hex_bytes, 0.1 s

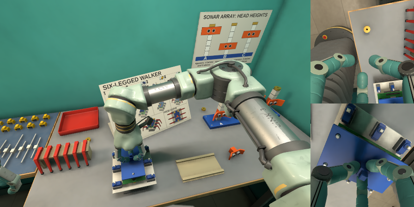R -84 482 311, 0 100 -1, 21 -1 -98, 12, tips 0 -12 146, 13 8 146, -13 7 146. L -357 379 157, 0 100 0, -54 0 84, 26, tips 0 20 146, 18 -11 147, -18 -10 147. Base. Head -13 38. Camera 603, 0 62 79, 100 0 0

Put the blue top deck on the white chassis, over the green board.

800800800800800800FFF800800800800800800800800800800800800800800800D25800800800800800800800800800800800800800800
